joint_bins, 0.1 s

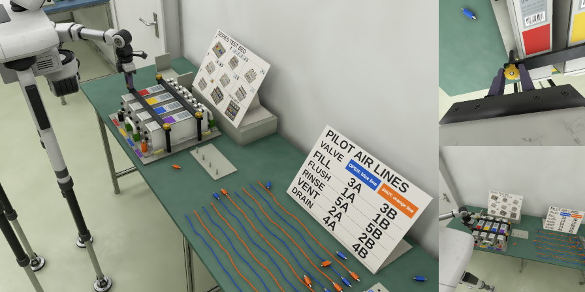R joints -89 98 78 139 76 92 -51, 532 92 153, 0 0 -100, -2 -100 0, 29. Torso joints 670. Base. Camera 53 -1466 1082, 41 65 -64, 85 -53 1

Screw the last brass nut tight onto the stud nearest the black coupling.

130 123 126 128 129 133 171 0 128 128 128 128
